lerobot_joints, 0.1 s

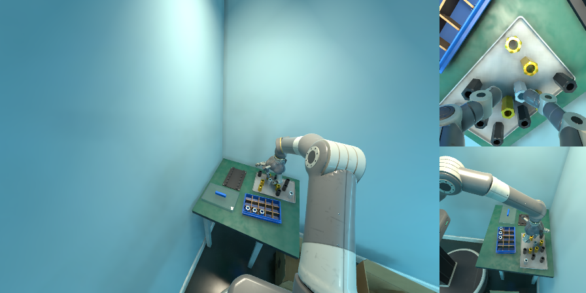R joints 2 47 11 80 -24 60 -46, 714 68 894, 3 4 -100, 77 64 5, 30, tips 0 -28 176, 30 124 157, 0 25 178, -30 123 159. Torso joints 755. Base. Camera 22 184 1637, 75 25 -62, 32 -95 0
{"j1.pos": 1.8, "j2.pos": 47.5, "j3.pos": 10.7, "j4.pos": 80.0, "j5.pos": -23.8, "j6.pos": 60.0, "j7.pos": -45.8, "grip.pos": 19, "thumb_x.pos": 0.0, "thumb_y.pos": -27.7, "thumb_z.pos": 175.8, "index_x.pos": 30.3, "index_y.pos": 124.2, "index_z.pos": 156.8, "middle_x.pos": 0.0, "middle_y.pos": 25.2, "middle_z.pos": 178.2, "ring_x.pos": -30.3, "ring_y.pos": 123.1, "ring_z.pos": 158.5, "t1.pos": 755.0, "forward.pos": 0.0, "left.pos": 0.0, "turn_left.pos": 0.0}

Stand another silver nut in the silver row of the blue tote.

{"j1.pos": 1.9, "j2.pos": 50.8, "j3.pos": 11.0, "j4.pos": 75.0, "j5.pos": -24.9, "j6.pos": 61.6, "j7.pos": -49.1, "grip.pos": 20, "thumb_x.pos": 0.0, "thumb_y.pos": -27.8, "thumb_z.pos": 175.7, "index_x.pos": 30.3, "index_y.pos": 124.0, "index_z.pos": 157.0, "middle_x.pos": 0.0, "middle_y.pos": 25.3, "middle_z.pos": 178.1, "ring_x.pos": -30.3, "ring_y.pos": 124.8, "ring_z.pos": 157.2, "t1.pos": 755.0, "forward.pos": 0.2, "left.pos": 0.0, "turn_left.pos": 0.0}
